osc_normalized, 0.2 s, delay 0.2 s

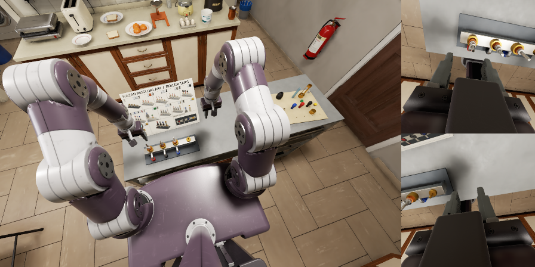R 442 -192 1043, 0 1 -100, 0 -100 -1, 34. L 392 191 1044, 0 0 -100, 0 -100 0, 56. Base. Camera 5 -17 1714, 45 -13 -89, -27 -96 0

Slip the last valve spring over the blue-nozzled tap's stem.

[0.047, -0.227, 0.003, 0.001, 0.004, 0.001, 0.35, 0.011, -0.129, -0.002, -0.004, 0.003, -0.001, -0.36, 0.000, 0.000, 0.000]
